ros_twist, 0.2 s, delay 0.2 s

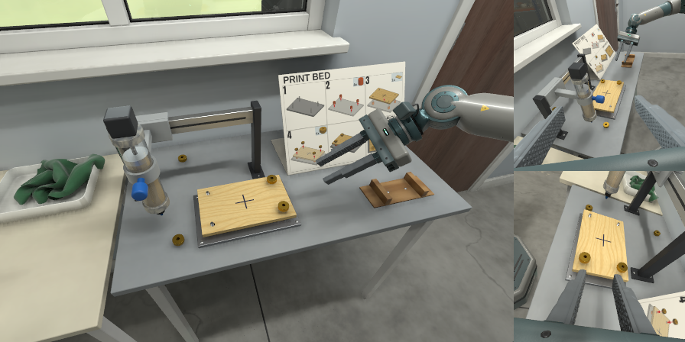R 519 -287 151, 18 74 -65, 97 -5 22, 42. L 402 310 391, 37 -82 -44, -91 -41 0, 110. Base. Head -14 44. Camera 133 -20 573, 70 -17 -70, -24 -97 0

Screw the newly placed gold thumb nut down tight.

right_twist: {linear: {x: -0.005, y: 0.067, z: -0.014}, angular: {x: -0.66, y: 0.05, z: 0.19}}
right_gripper: {position: 0.042}
left_twist: {linear: {x: 0.000, y: 0.000, z: 0.000}, angular: {x: 0.00, y: 0.00, z: 0.00}}
left_gripper: {position: 0.110}
cmd_vel: {linear: {x: 0.000, y: 0.000}, angular: {z: 0.00}}
head: {pan: 0.00, tilt: 0.00}
